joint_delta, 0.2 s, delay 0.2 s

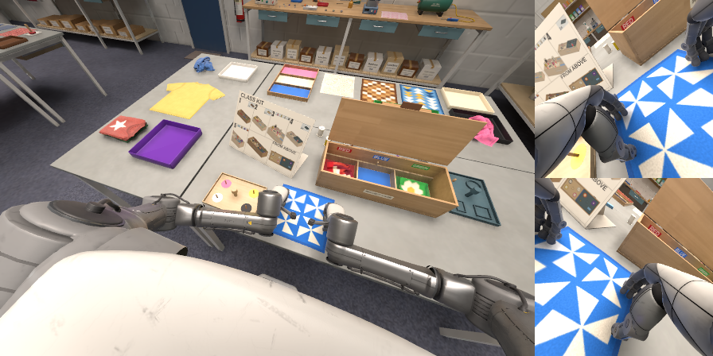R joints 32 39 -84 114 -3 -79 96, 480 -106 21, 0 0 -100, 100 -3 0, 58, tips 13 14 134, 25 88 135, 6 87 136, -11 89 131. L joints 21 33 -70 112 -6 -77 79, 485 93 21, 0 0 -100, -100 3 0, 57, tips 13 -14 134, 25 -88 135, 7 -88 135, -11 -89 132. Torso joints 854. Base. Head 20 54. Camera 123 25 742, 54 20 -82, 34 -94 0

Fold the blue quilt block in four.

R496496498490494507502500t500500500i500500500m500500500r500500500 L502500492490497509509501t500500500i500500500m500500500r500500500 B500500500
